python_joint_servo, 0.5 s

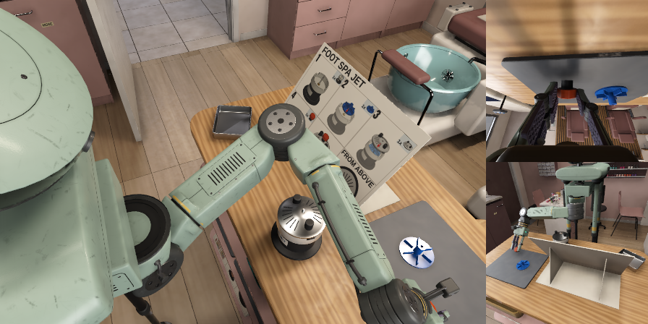R joints -23 107 91 119 -61 -84 83, 728 -272 53, 68 -5 -73, 7 100 -1, 32. Torso joints 617. Base. Camera 294 -310 752, 25 60 -76, 92 -39 0
arm.servo_j([-0.393, 1.868, 1.589, 2.075, -1.066, -1.464, 1.444])
arm.gripper.move(0.032)
torso.move(0.617)
base.move(0.000, 0.000, 0.000)

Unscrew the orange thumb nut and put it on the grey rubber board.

arm.servo_j([-0.327, 1.877, 1.802, 2.241, -0.588, -1.603, 1.147])
arm.gripper.move(0.026)
